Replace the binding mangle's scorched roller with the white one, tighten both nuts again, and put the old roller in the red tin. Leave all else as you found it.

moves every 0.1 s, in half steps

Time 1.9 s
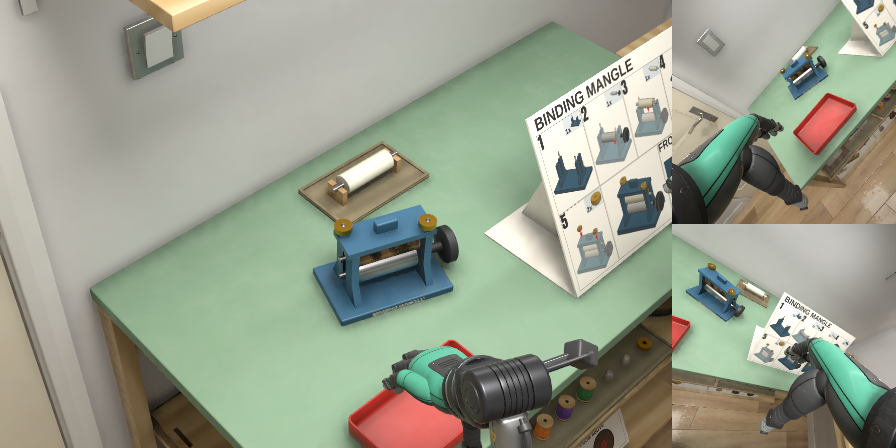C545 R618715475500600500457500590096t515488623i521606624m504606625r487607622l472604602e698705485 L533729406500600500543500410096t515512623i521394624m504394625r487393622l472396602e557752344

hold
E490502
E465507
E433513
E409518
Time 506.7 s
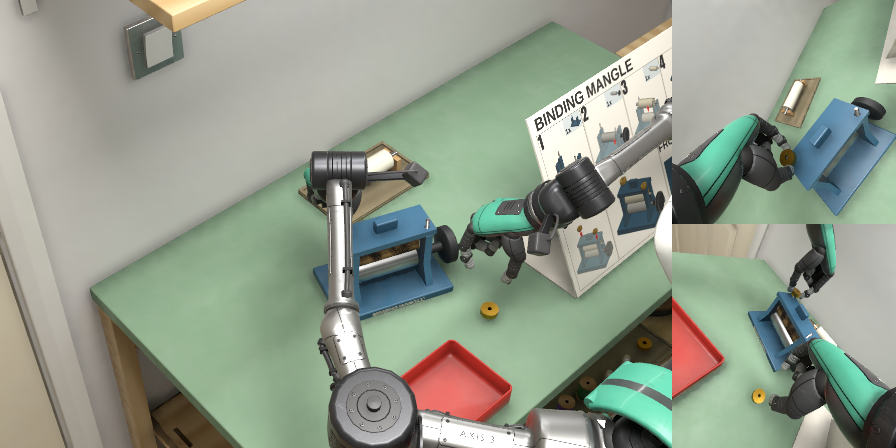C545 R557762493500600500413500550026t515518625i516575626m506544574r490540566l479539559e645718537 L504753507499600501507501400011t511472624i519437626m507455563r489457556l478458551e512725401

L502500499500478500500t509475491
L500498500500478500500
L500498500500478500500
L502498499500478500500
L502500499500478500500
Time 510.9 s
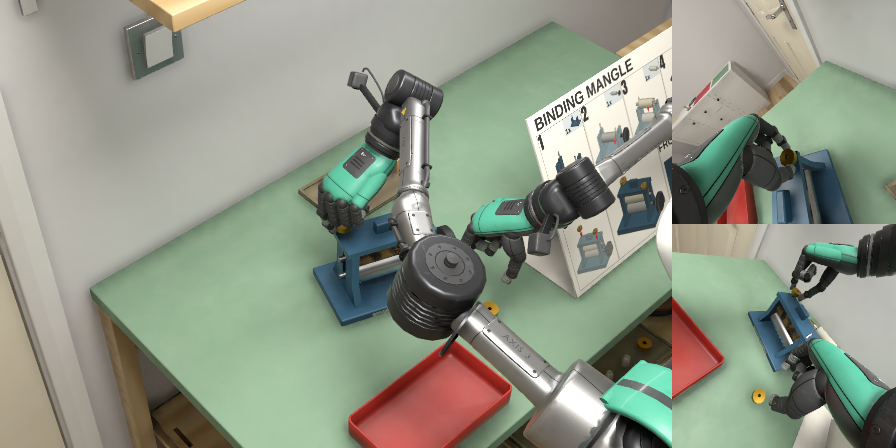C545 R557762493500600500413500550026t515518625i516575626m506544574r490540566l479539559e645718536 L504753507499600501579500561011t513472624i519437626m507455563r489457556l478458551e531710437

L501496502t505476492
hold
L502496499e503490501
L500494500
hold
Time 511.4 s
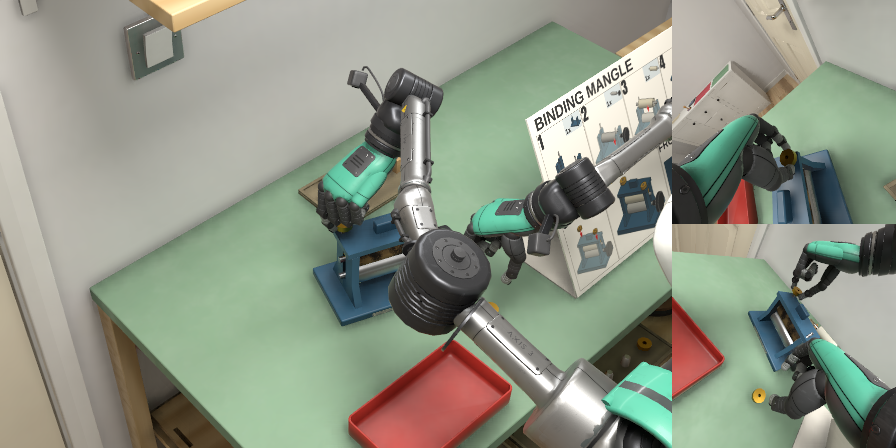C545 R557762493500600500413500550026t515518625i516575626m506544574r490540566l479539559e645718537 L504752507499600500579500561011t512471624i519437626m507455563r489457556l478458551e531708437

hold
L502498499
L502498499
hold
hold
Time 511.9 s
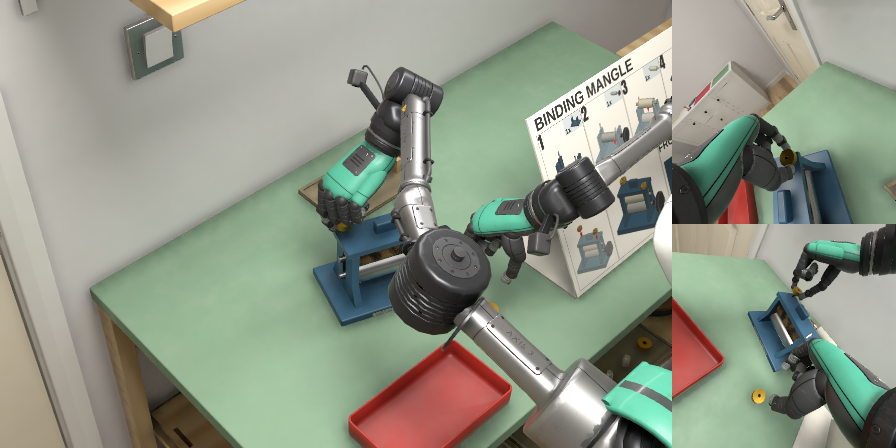C545 R557762493500600500413500550026t515518625i516575626m506544574r490540566l479539559e645718537 L504752507499600501579500561011t512471624i519437626m507455563r489457556l478458551e531708437

hold
hold
L502498499
L502496499
hold
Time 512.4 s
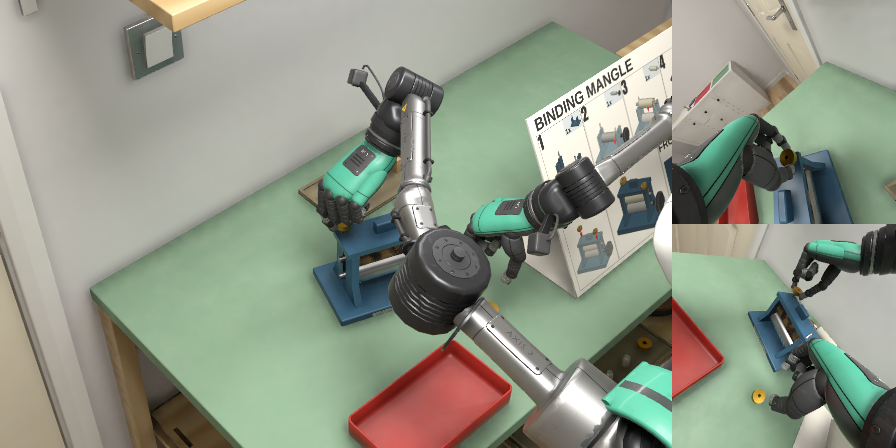C545 R557762493500600500413500550026t515518625i516575626m506544574r490540566l479539559e644718537 L504751507499600501579500561011t512471624i519437626m507455563r489457556l478458551e531708437

hold
hold
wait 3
L502500499
L502502499
L502504499
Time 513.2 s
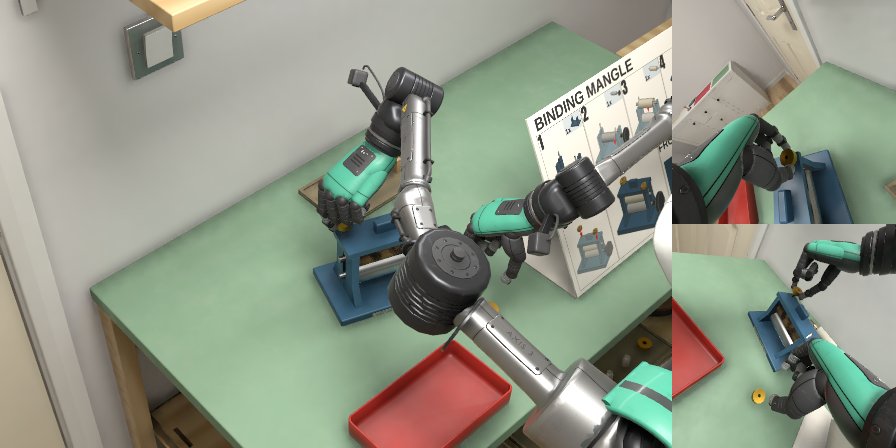C545 R557762493500600500413500550026t515518625i516575626m506544574r490540566l479539559e645718537 L504752507499600501579500561011t513471624i519437626m507455563r489457556l478458551e531708437

L500504500
L500504500
L502504499
L502504499
hold
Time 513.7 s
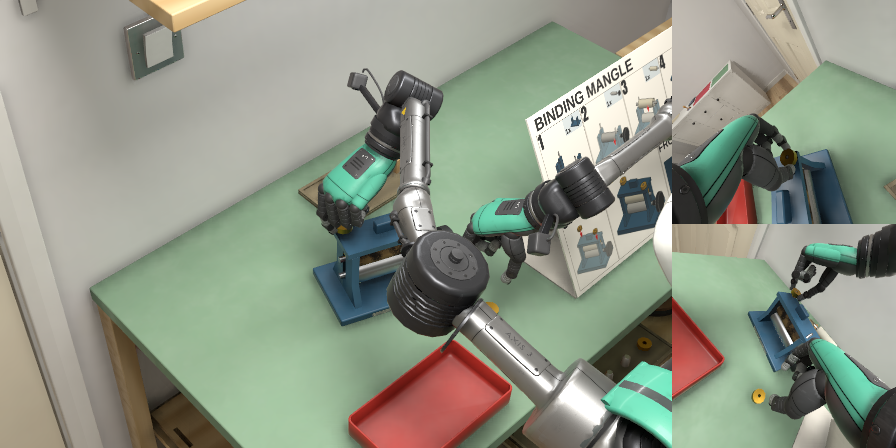C545 R557762493500600500413500550026t515518625i516575626m506544574r490540566l479539559e645718537 L504753507499600501579500561011t513471624i519437626m507455563r489457556l478458551e531708437

hold
Lt504479493i501522491
Lt502491498i500509497
Lt500501500i499500500
Li499499500
Lt500502500i500499500
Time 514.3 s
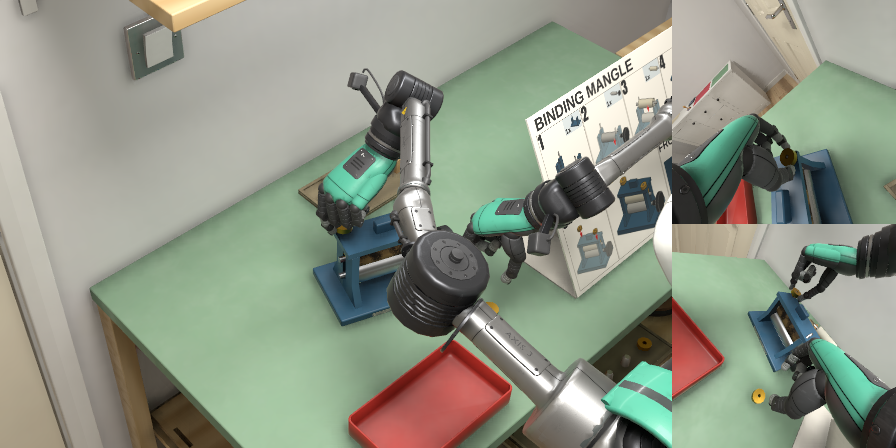C545 R557762493500600500413500550026t515518625i516575626m506544574r490540566l479539559e645718537 L504753507499600501579500561014t512473624i519435626m507455563r489457556l478458551e531709437

Lt500502500i500499500
Lt500504500i500496500m500500501
Lt502503500i499495499m500501505r500501502l500501501
Li497497499m500500506r500502506l501502505
Lm500500506r500501504l501501504
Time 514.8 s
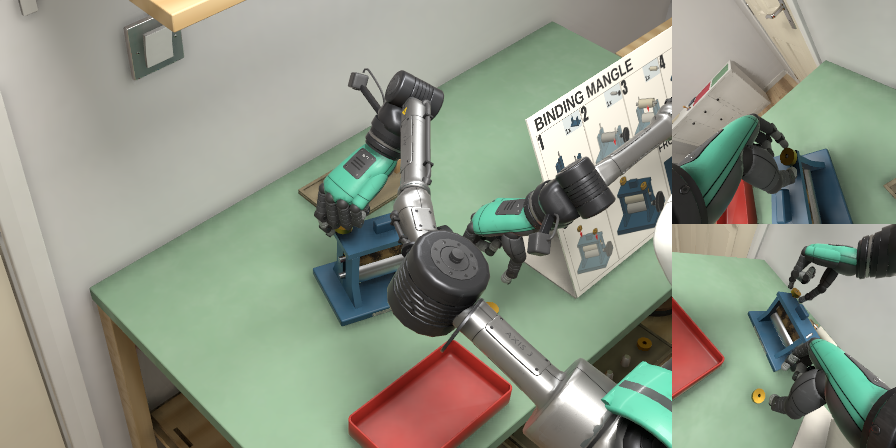C545 R557762493500600500413500550026t515518625i516575626m506544574r490540566l479539559e645718537 L505753507499600501579500561019t514477624i517430625m507455568r490459559l478460554e531709437

Li498500500m500500505r501503504l501501506
Lm500501505r500501505
Ll500501504
Li499501500r500499503l500500502
hold
Lt501500500r500500501
hold
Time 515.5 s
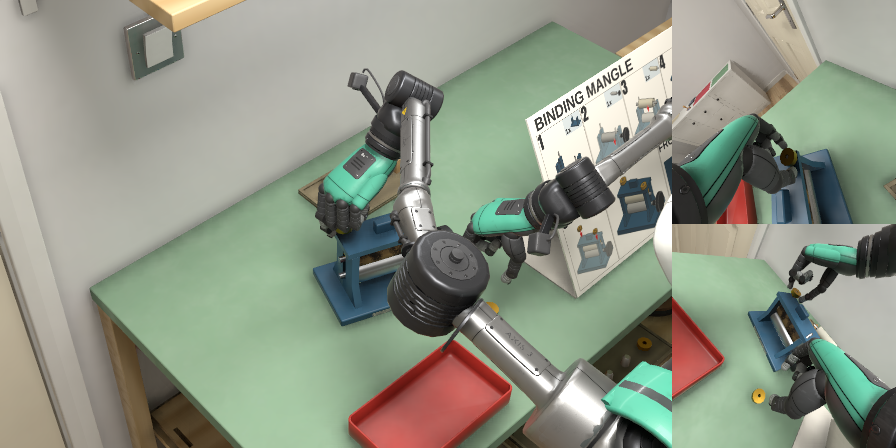C545 R557762493500600500413500550026t515518625i516575626m506544574r490540566l479539559e645718537 L504753507499600501579500561019t515477624i515430625m507456574r490460566l479461559e531709437

hold
L500500500500508500500
L500500500500530500500
L500498500500548500500
L499498498500556500500
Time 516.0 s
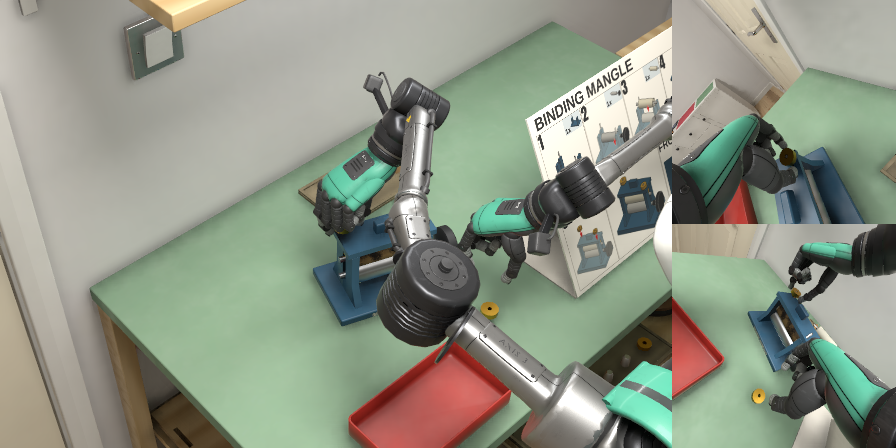C545 R557762493500600500413500550026t515518625i516575626m506544574r490540566l479539559e645718537 L504753507499600500592500540019t515477624i515430625m507456574r490460566l479461559e528708433

L499498498500558500500
L500498500500562500500
L501498502500564500500
L500498500501562502500
L502500499501562502500
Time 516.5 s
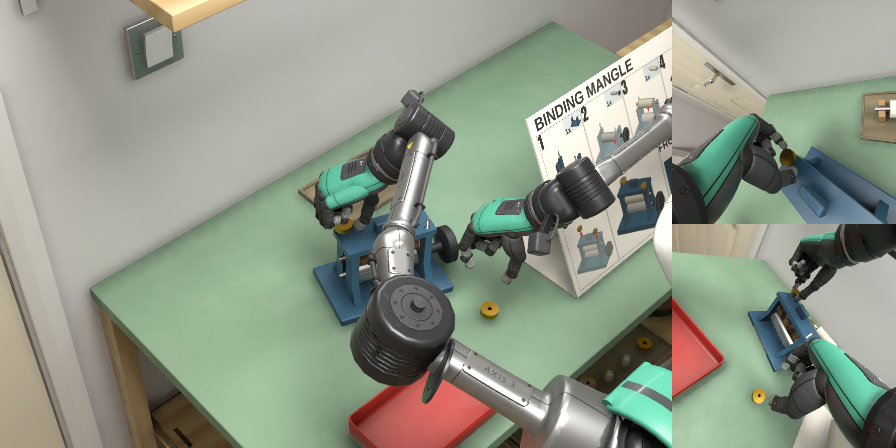C545 R557762493500600500413500550026t515518625i516575626m506544574r490540566l479539559e645718537 L504753507499600501599501485019t515477624i515430625m507456574r490460566l479461559e520708419

L502500499500564500500
L500500500500564500500
L499500498500562500500
L499500498500562500500
L499498498500562500500
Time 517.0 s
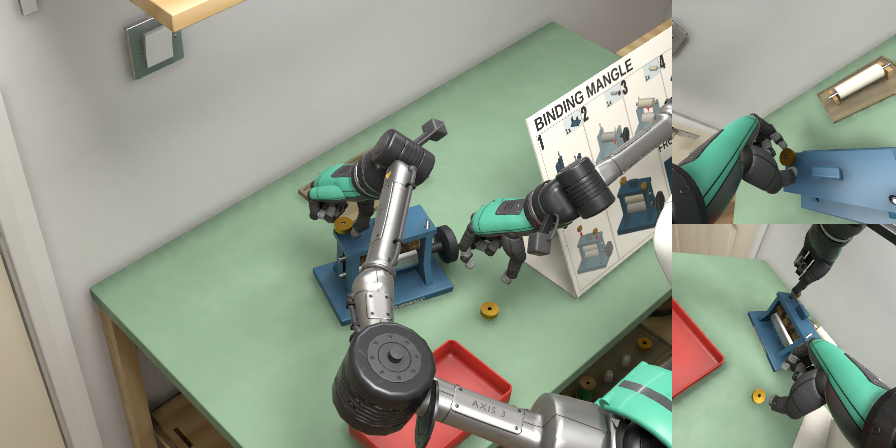C545 R557762493500600500413500550026t515518625i516575626m506544574r490540566l479539559e645718537 L504753507498600500574501433019t515477624i515430625m507456574r490460566l479461559e515712406

L500498500500564500500
L500498500500564500500
L500500500499564498500
L500500500499562498500
L499500498500562500500
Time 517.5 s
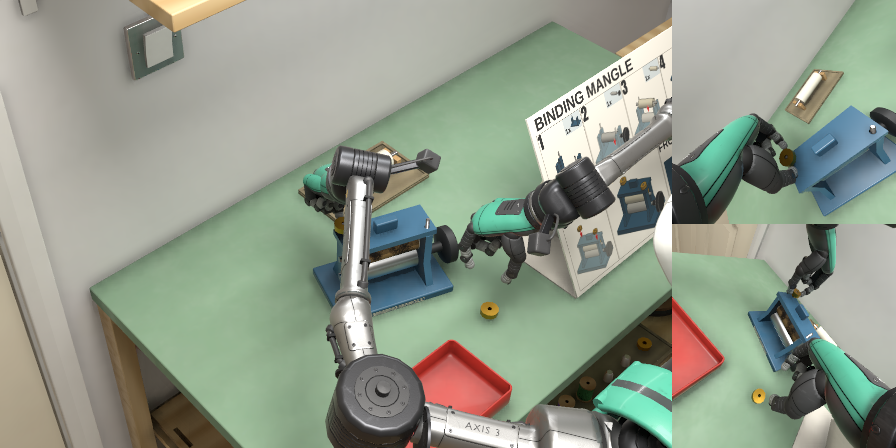C545 R557762493500600500413500550026t515518625i516575626m506544574r490540566l479539559e645718537 L504753507499600500525500403019t515477624i515430625m507456574r490460566l479461559e513718400

L499500498502564499500
L499500498500564500500
L500500500500564500500
L501500502500564500500
L500500500500562500500
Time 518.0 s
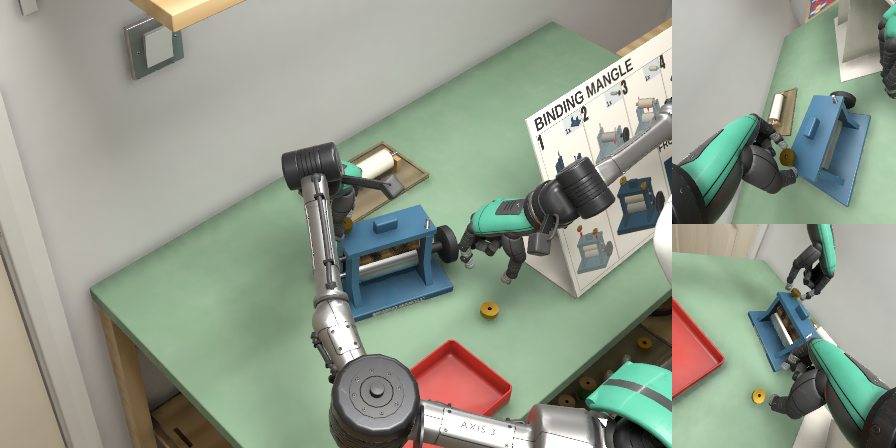C545 R557762493500600500413500550026t515518625i516575626m506544574r490540566l479539559e644718537 L504753507500600501468501405019t515477624i515430625m507456574r490460566l479461559e513723404

L500500500501560502500
L500498500501558502500
L502500499498552501500
L502498499498548501500
L500500500498546501500
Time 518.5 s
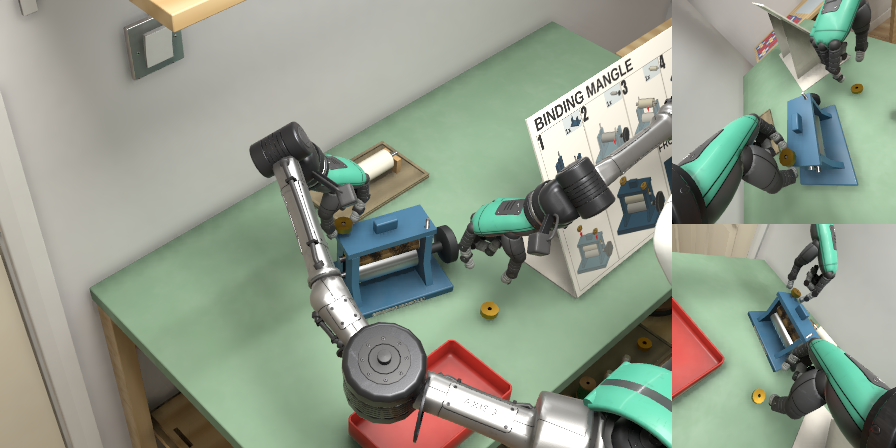C545 R557762493500600500413500550026t515518625i516575626m506544574r490540566l479539559e644718537 L504753507499600501427500431019t515477624i515430625m507456574r490460566l479461559e516725417

L501498502500532500500
L503498501500514500500
hold
L499500498
hold
hold
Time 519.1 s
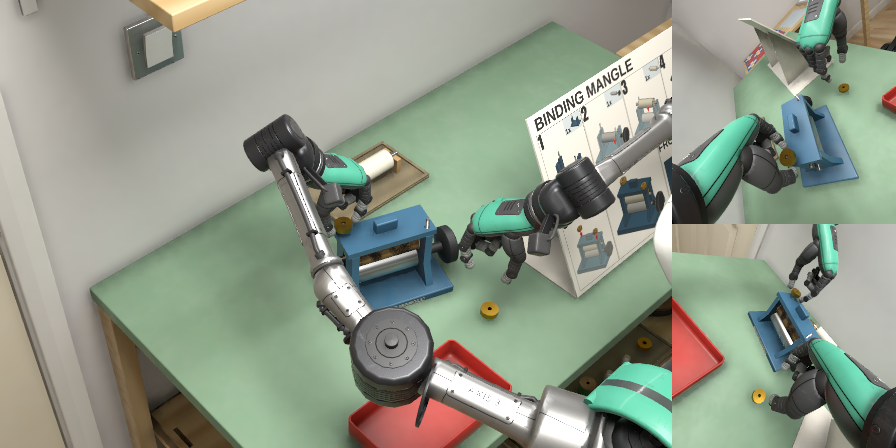C545 R557762493500600500413500550026t515518625i516575626m506544574r490540566l479539559e644718537 L504753507500600501421500439019t515477624i515430625m507456574r490460566l479461559e518724423

hold
Lt500499500i500502500
Lt500496500i500505500
Li500505500
Lt500496500i500506500
Lt500496500i501506500
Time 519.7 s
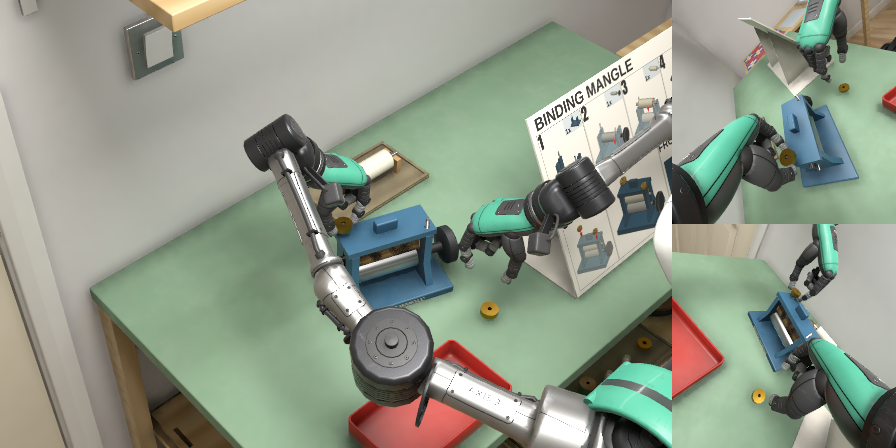C545 R557762493500600500413500550026t515518625i516575626m506544574r490540566l479539559e645718537 L504753507500600501421500439013t515473624i515435626m507456574r490460566l479461559e518724423

Lt500499500i500503499
Lt500495499i501506498m500500499r500500499l500500499
Lt500491498i501510497m500500497r500500497l500500497
Lt501489497i502512496l501500497
Lt501489497i502513496m500500497r500500497
Lm500500497r500500497l501499498
Lm500500497l500500498
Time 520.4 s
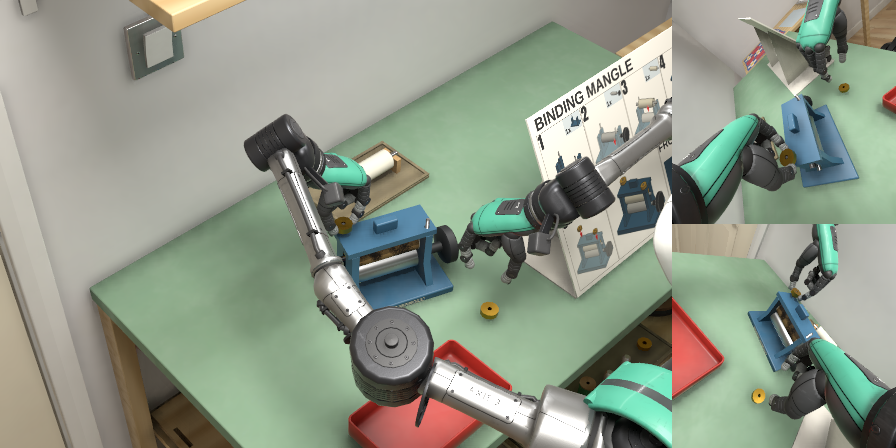C545 R557762493500600500413500550026t515518625i516575626m506544574r490540566l479539559e645718537 L504753507499600501421500439011t515472624i515436625m507456570r490460562l479460556e518724423

Lm500500497r500500497l500500498
Lm500500497l500500498
Lm500500497r500499497l500499498
hold
Lm500500497r500499498l500499498
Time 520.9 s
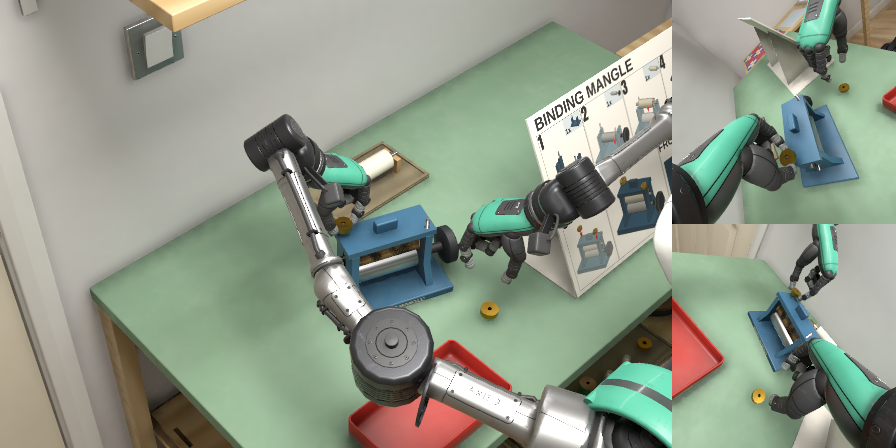C545 R557762493500600500413500550026t515518625i516575626m506544574r490540566l479539559e645718537 L504753507500600501421500439011t515472624i515436625m507456565r490459558l479459553e518724423

hold
hold
Lm500499499r500499499l500499499
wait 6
L499498498500492500500
L499498498500474500500
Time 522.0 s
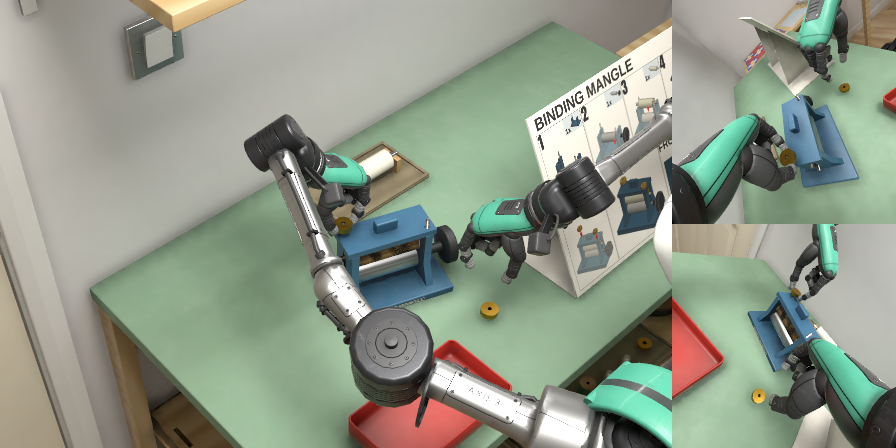C545 R557762493500600500413500550026t515518625i516575626m506544574r490540566l479539559e645718537 L504753507499600501422500438012t515472624i515436625m507455562r490458556l478458551e518724422

L499498498500458500500
L499498498500452500500
L500498500502450499500
L499498498502446499500
L499498498500438500500t506488498i501512497r500499499
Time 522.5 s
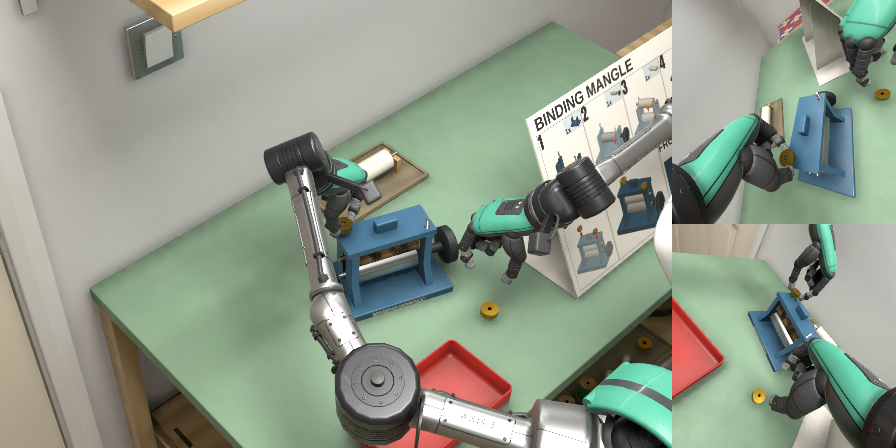C545 R557762493500600500413500550026t515518625i516575626m506544574r490540566l479539559e645718537 L505753507500600501454500411012t510472624i516436625m507455562r490458556l478458551e513726410

L497498499500430500500
L502500499500508500500t511488498
hold
hold
hold
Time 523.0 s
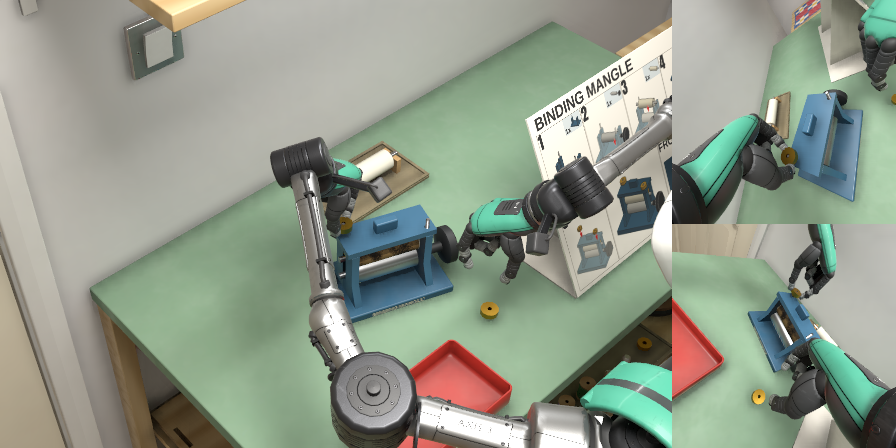C545 R557762493500600500413500550026t515518625i516575626m506544574r490540566l479539559e644718537 L504753507499600501462500408011t513471624i515436626m507455562r490457555l478458551e513726408

hold
L503498498500500500500t505492498i501510497
Lt502497499i500504499
Lt500501500i500499500
L503498498t500501500i500499500
Lt501502500i500498500
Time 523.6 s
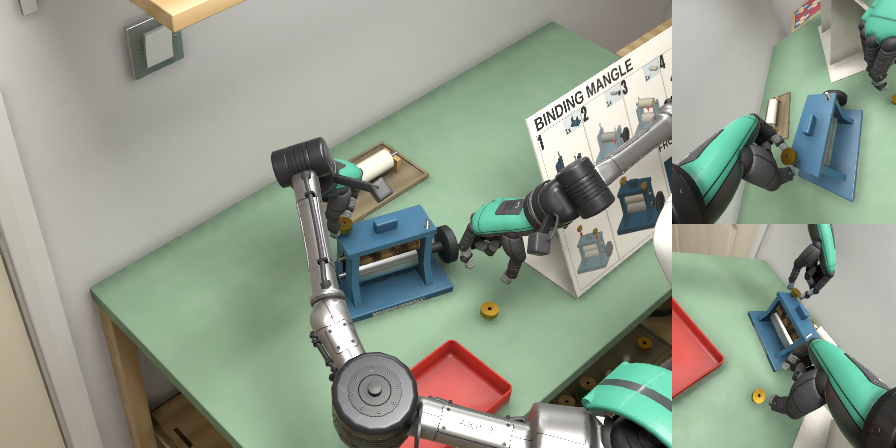C545 R557762493500600500413500550026t515518625i516575626m506544574r490540566l479539559e645718537 L504753507499600501462500408014t512473624i515434626m507455562r490457555l478458551e513726408

Lt501502500i500498500
Lt501505500i500495500m500500501r500500501l500500501
Lt501503500i500497499m500501505r500501504l500502504
Lm500502507r500503505l500501503
Lt501500500m499502508r500502506l500501504
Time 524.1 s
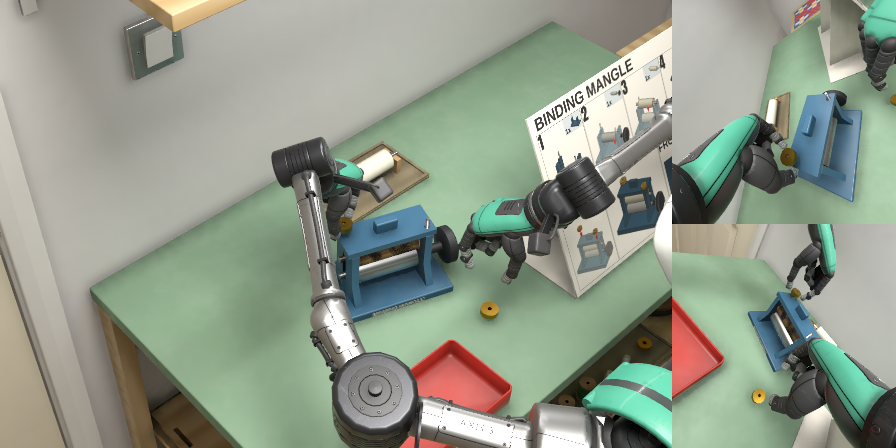C545 R557762493500600500413500550026t515518625i516575626m506544574r490540566l479539559e645718537 L504753507499600501462500408019t514477624i515430625m507456567r490459559l478459554e513726408

Lm499500506r500501503
Lt501500500m500500502r500500502l501502504
Li500501500m500500502r500500504l501501504
Lm500500502r500499503l501501503
Lr500500502
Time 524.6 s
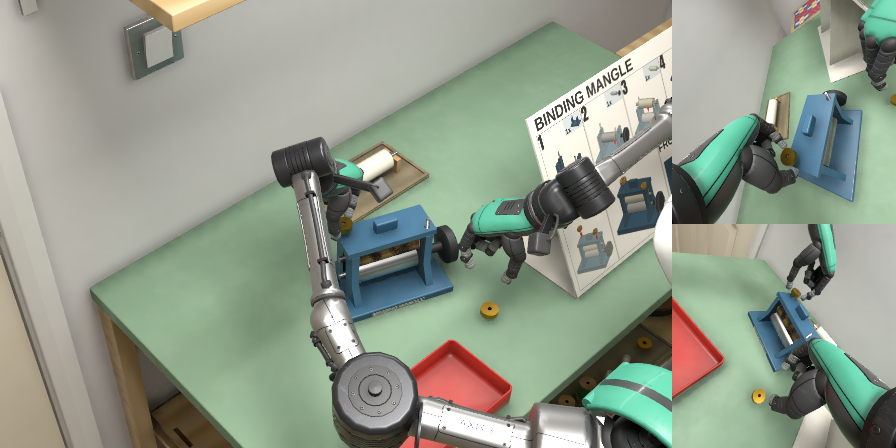C545 R557762493500600500413500550026t515518625i516575626m506544574r490540566l479539559e645718537 L504753507499600501462500408019t515477624i515429625m506457573r490459565l479461559e513726408

Lr500500501
Lm500499501
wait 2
L502498499500508500500
L502498499500526500500
L502500499500542500500
L501500502500548500500
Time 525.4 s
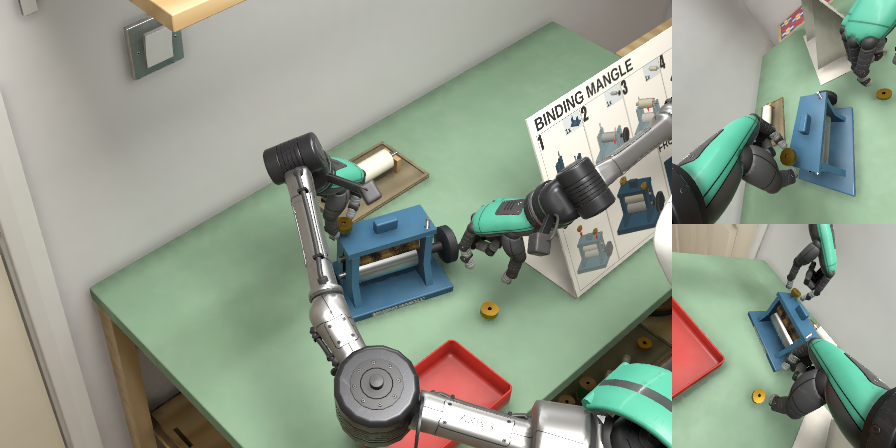C545 R557762493500600500413500550026t515518625i516575626m506544574r490540566l479539559e644718537 L504753507499600501447500415019t515477624i515430625m506456574r490460566l479461559e514727412

L501498502498546501500
L502498499498546501500
L502498499500538500500
L502500499500520500500
hold
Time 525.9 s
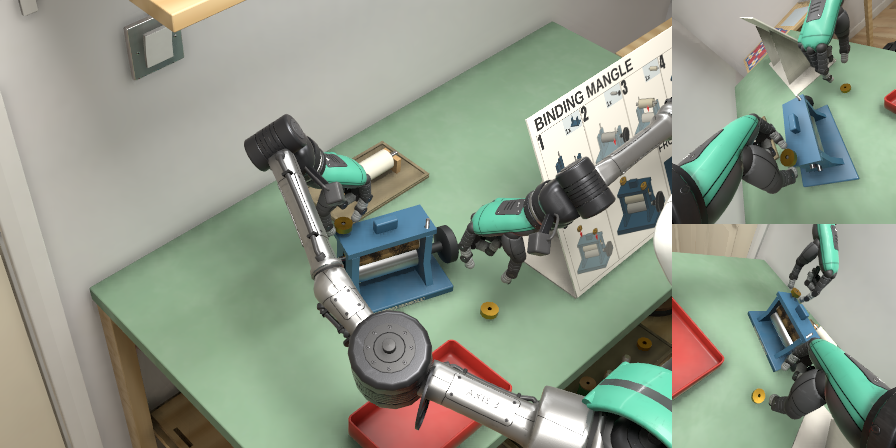C545 R557762493500600500413500550026t515518625i516575626m506544574r490540566l479539559e644718537 L504753507499600501421500438019t515477624i515430625m506456574r490460566l479461559e518725423

hold
L500498500500500500500
hold
hold
L502500499
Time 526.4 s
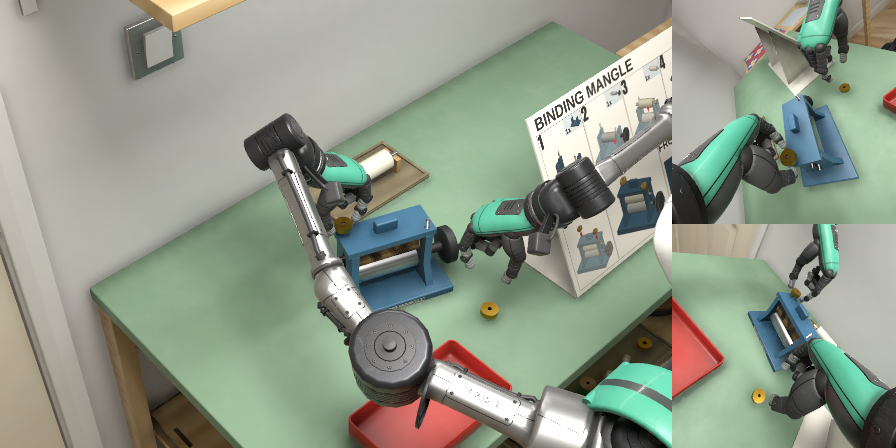C545 R557762493500600500413500550026t515518625i516575626m506544574r490540566l479539559e645718537 L504753507499600501421500439019t515477624i515430625m506456574r490460566l479461559e518725423

hold
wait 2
Lt500496500i500504500
hold
Lt500496500i500504500
Lt500496500i500504500
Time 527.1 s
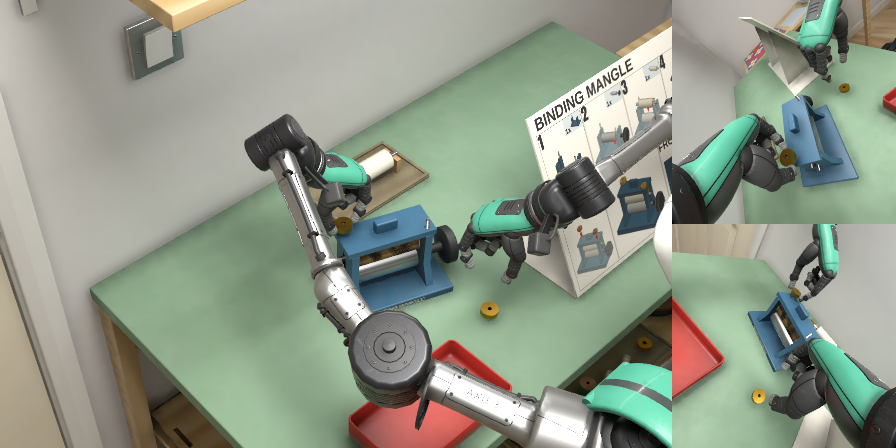C545 R557762493500600500413500550026t515518625i516575626m506544574r490540566l479539559e645718537 L504753507499600501421500439014t515473624i515433625m506456574r490460566l479461559e518725423

Lt500496500i500504500
Lt501500500i501500500
Lt501496499i501504499m500500499r500500499
Lt501491498i501508498m500500497r500500497l500500498
Lt501489497i501511497l501500497
Lm500500497r500500497
Lt500489497i501511497m500500497r500500497l501499497
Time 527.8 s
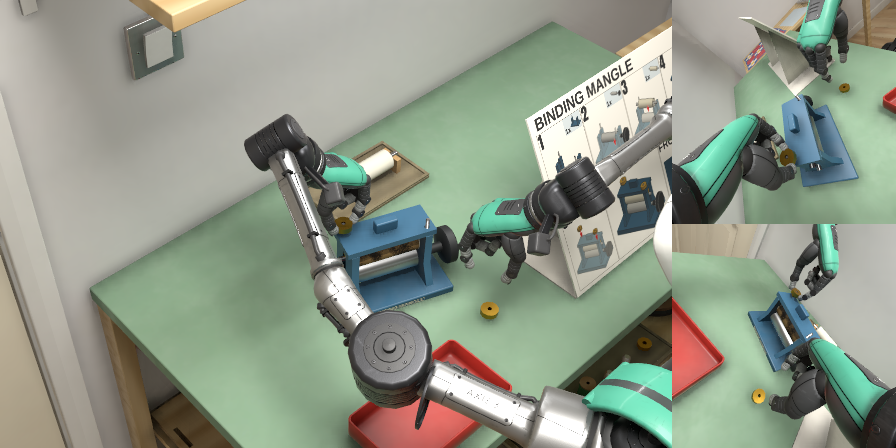C545 R557762493500600500413500550026t515518625i516575626m506544574r490540566l479539559e645718537 L504753507499600501421500439011t515471624i515435625m506456571r491460563l479461557e518725423

Lt501489497m500500497
Lm500500497r500500497l500500498
Lm500500497r499500497l500500498
hold
Lm500500497r500499498l500499498
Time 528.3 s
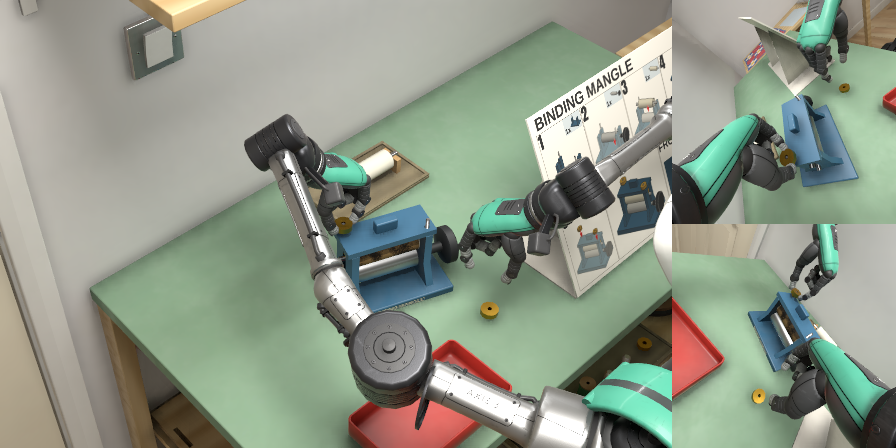C545 R557762493500600500413500550026t515518625i516575626m506544574r490540566l479539559e645718537 L504753507499600501421500439011t515471624i515435625m507456566r490460558l479460553e518726423

hold
hold
Lm500499498r499499499l500499499
hold
hold
Lr500499499
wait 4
L500498500500496500500
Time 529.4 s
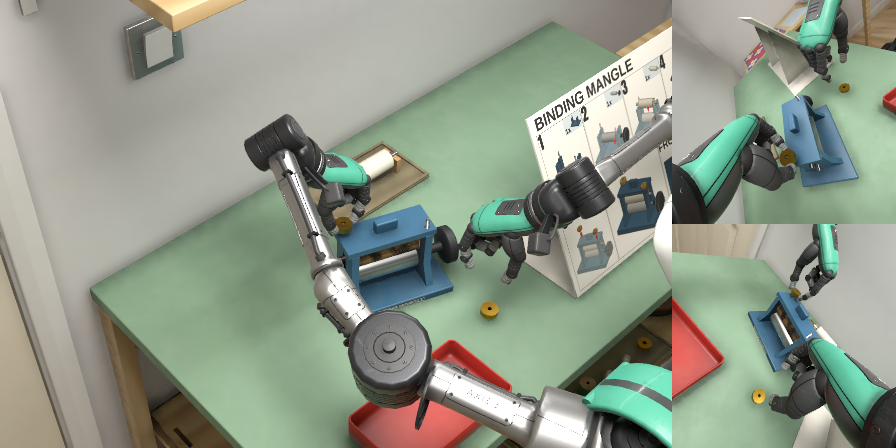C545 R557762493500600500413500550026t515518625i516575626m506544574r490540566l479539559e645718537 L504753507499600501421500438011t515471624i515435625m507455563r490458556l478459551e518726423

L500498500500488500500
L500498500500480500500
L500498500500478500500
L500498500500478500500
L500498500500478500500
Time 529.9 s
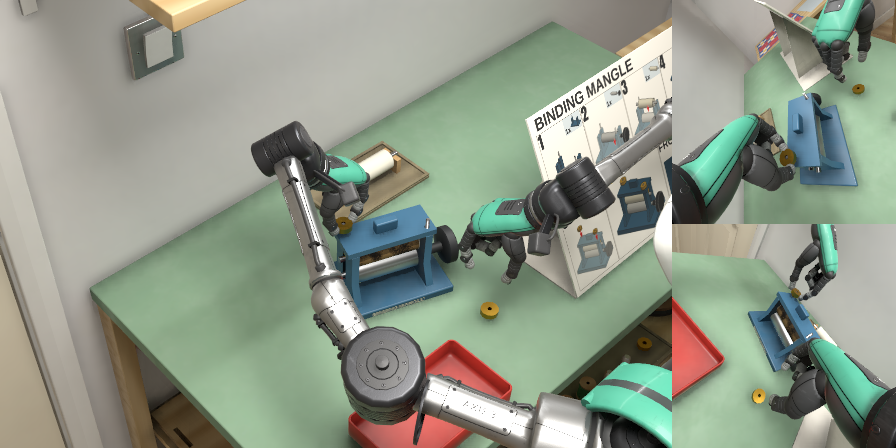C545 R557762493500600500413500550026t515518625i516575626m506544574r490540566l479539559e645718537 L505753507499600500433500426011t513472624i515436625m507455563r490458556l478459551e516727418

L500500500500476500500
L500500500502476499500
L500498500502478499500t505488497i501510497r500499499
L500498500500478500500
L500498500500476500500t507488497
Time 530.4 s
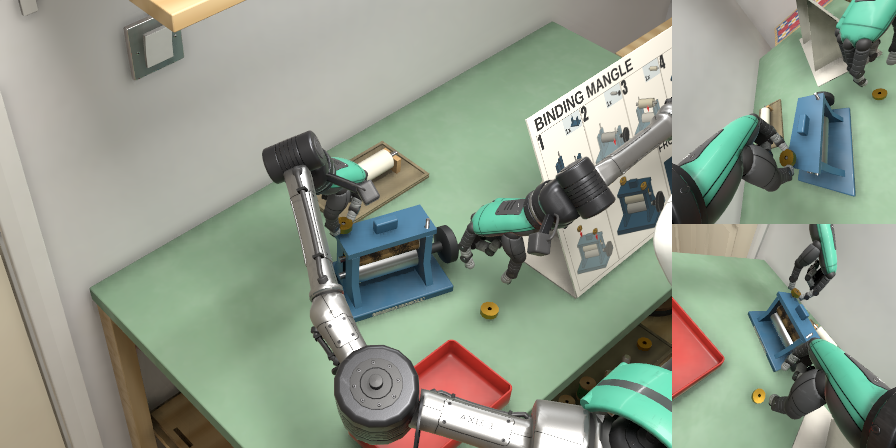C545 R557762493500600500413500550026t515518625i516575626m506544574r490540566l479539559e645718537 L505753507499600500450500414012t511472624i516436625m507455563r490457556l478459551e514728412

L499498498501476502500
L499498498501478502500t509488498
L502500499500478500500
L503498498499478498500
L504498500500478500500
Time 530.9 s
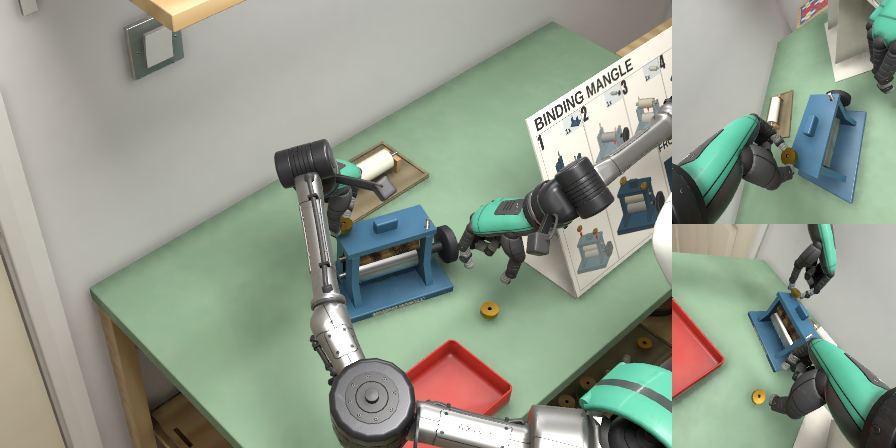C545 R557762493500600500413500550026t515518625i516575626m506544574r490540566l479539559e644718537 L504753507499600501468500405010t512470624i515435625m507455563r490457556l478459551e513728407

L503498501500478500500
L504498500500478500500t509489497
L504498500500478500500
L503498501500478500500
L503498501500478500500
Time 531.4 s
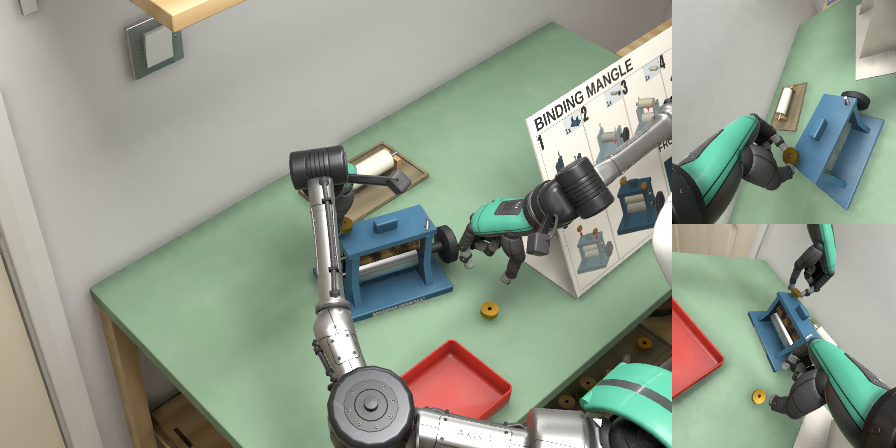C545 R557762493500600500413500550026t515518625i516575626m506544574r490540566l479539559e644718537 L503753507499600501488501401010t512470624i515436625m507455563r490457556l478459551e512728404

L504498500500508500500
hold
hold
hold
hold
L502498499500500500500t504494499i500505499
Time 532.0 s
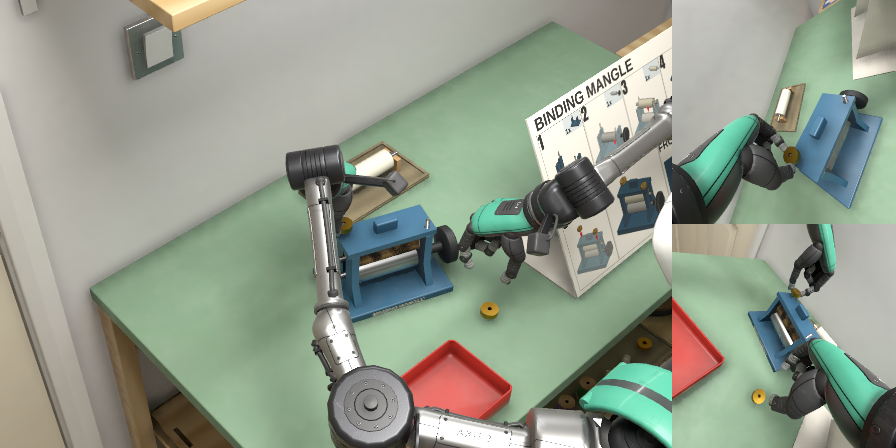C545 R557762493500600500413500550026t515518625i516575626m506544574r490540566l479539559e644718537 L503753507499600501483501401010t514470624i515436625m507455563r490457556l478459551e512728405

Lt500499500i500501500
Lt500501500i500499500
L504498500t500502500i500499500
Lt501502500i500498500
Lt501503500i500497500
hold
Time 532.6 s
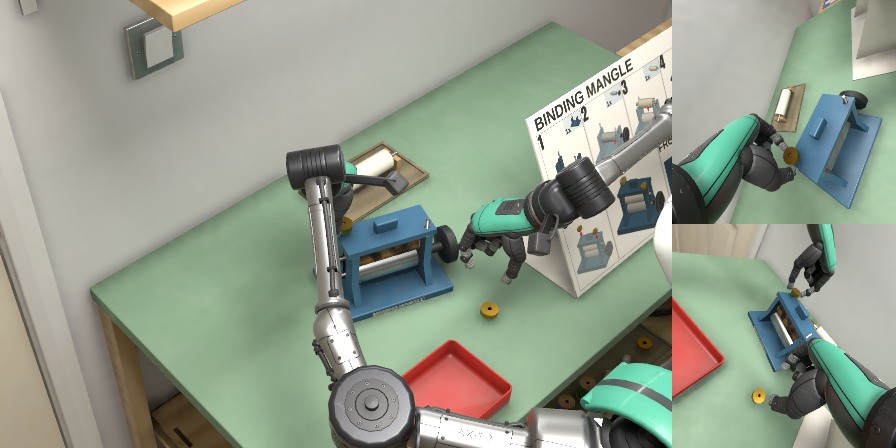C545 R557762493500600500413500550026t515518625i516575626m506544574r490540566l479539559e645718537 L503753507499600501483501401015t513473624i515433625m507455563r490457556l478459551e512728405

Li500499500
Lt500502500m500501504r500501502l500501502
Lt501502500i500499500m500502507r500502506l500501503
Lm500502507r500501505
Lm500500503r500501503l501501505
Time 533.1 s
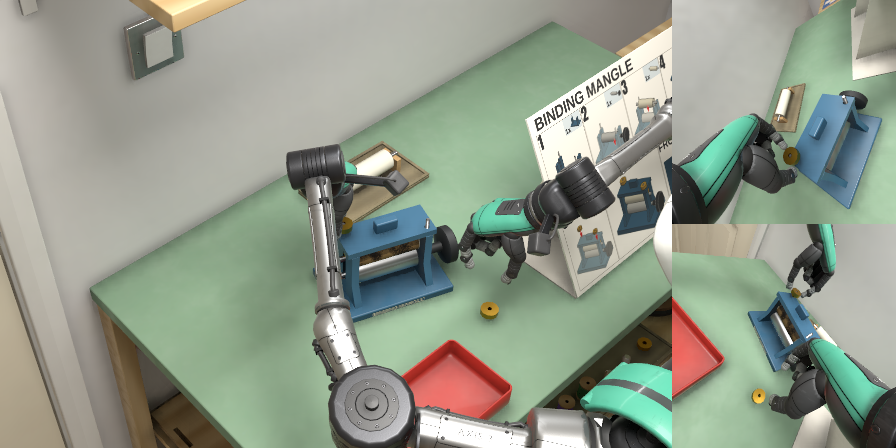C545 R557762493500600500413500550026t515518625i516575626m506544574r490540566l479539559e645718537 L503753507499600501483501401018t515476624i515431625m507457570r490459561l478460554e512728405

Li500499500m500500502r500500502
Lm500500502r500500502l500501504
Lr500500502l500500502
Lm500500502r500500502
Lm500500502r500500502
Lr500500502l500500501
Lm499499502
Lr500501501
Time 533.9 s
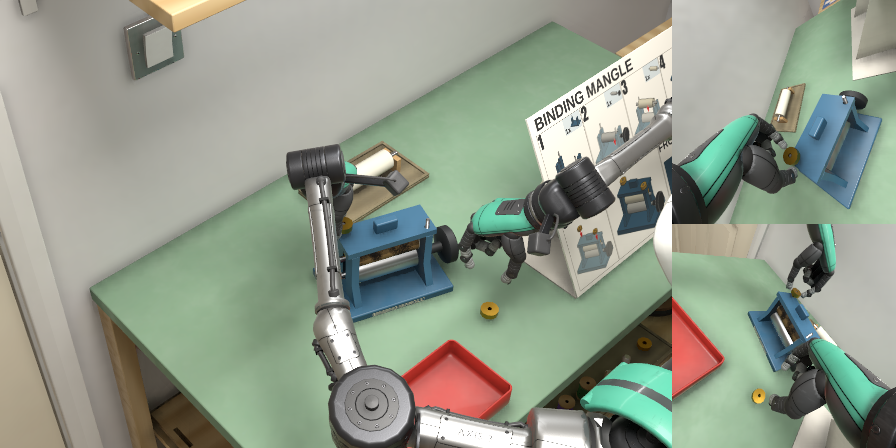C545 R557762493500600500413500550026t515518625i516575626m506544574r490540566l479539559e645718537 L503753507499600501483501401018t515476624i515430625m507457573r490459565l478461560e512728405

L502500499500506500500
L502500496500518500500
L501498494500528500500
L501498494500526500500
L501500494500514500500
